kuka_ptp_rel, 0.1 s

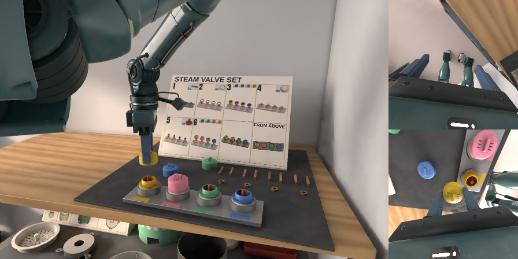R joints -30 125 6 118 -73 52 -44, 368 -363 913, 1 1 -100, -98 22 0, 45. L joints 98 37 -79 111 -78 103 -105, 398 124 1057, 0 0 -100, 0 -100 0, 110. Torso joints 381. Base. Camera -245 -308 1141, 93 -27 -26, -28 -96 -1

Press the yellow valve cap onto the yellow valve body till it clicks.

R: PTP_REL {A1 3.55, A2 -0.94, A3 -3.17, A4 2.51, A5 -1.16, A6 -0.02, A7 1.13}
R: GRIP(32.9)
L: PTP_REL {A1 -0.02, A2 -0.02, A3 -0.02, A4 -0.06, A5 -0.02, A6 0.00, A7 -0.04}
